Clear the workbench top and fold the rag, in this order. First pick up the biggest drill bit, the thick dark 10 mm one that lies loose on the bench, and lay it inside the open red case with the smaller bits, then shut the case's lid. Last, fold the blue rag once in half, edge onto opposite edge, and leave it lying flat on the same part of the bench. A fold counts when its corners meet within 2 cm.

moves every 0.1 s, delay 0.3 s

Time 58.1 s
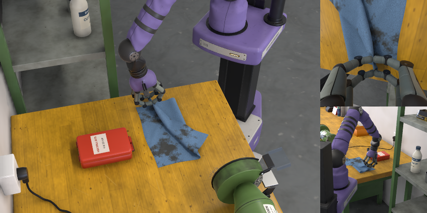C545 R491794546525597507407526476000t518493631i518506630m482507631r482495631e524673571

hold
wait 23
R494504497500499500500
R488509495
R485512494500499500500
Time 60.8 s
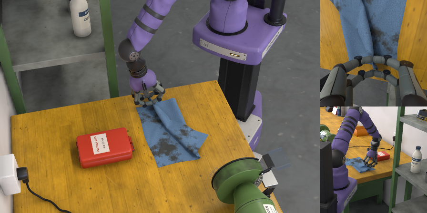C545 R491794546525597507407526476000t518492631i518506630m482507631r482495632e524673571

R485512494499498500500
R486511495
R487509496499499500500
R493505497
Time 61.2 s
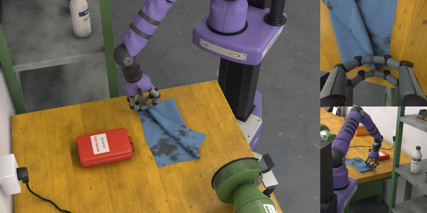C545 R485799543525597508407526473000t518492631i518506630m482507631r482495632e520679569

hold
hold
hold
hold
